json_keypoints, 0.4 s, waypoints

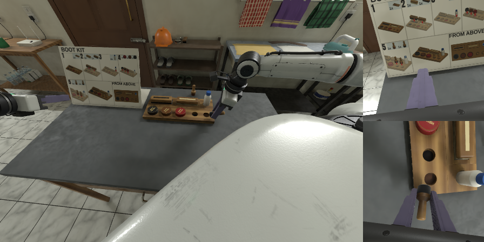R 343 -440 862, 24 0 -97, 53 -84 13, 29. L 769 65 954, 59 -60 -54, -71 -70 0, 0. Base. Head -40 49. Camera 130 -50 1276, 51 -42 -75, -64 -77 0
{"right": {"points": [314.5, -439.7, 978.8, 329.7, -419.0, 859.1, 355.9, -460.1, 865.4]}, "left": {"points": [698.3, 137.1, 1018.3, 762.1, 57.9, 953.7, 776.3, 72.0, 953.7]}, "base": [0.0, 0.0, 0.000], "head": [-0.698, 0.849]}

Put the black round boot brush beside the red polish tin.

{"right": {"points": [394.8, -384.8, 980.8, 369.4, -399.3, 862.2, 400.6, -431.5, 868.1]}, "left": {"points": [698.3, 137.3, 1018.4, 761.9, 58.0, 953.9, 776.2, 72.0, 953.8]}, "base": [-0.1, 0.0, 0.000], "head": [-0.697, 0.850]}
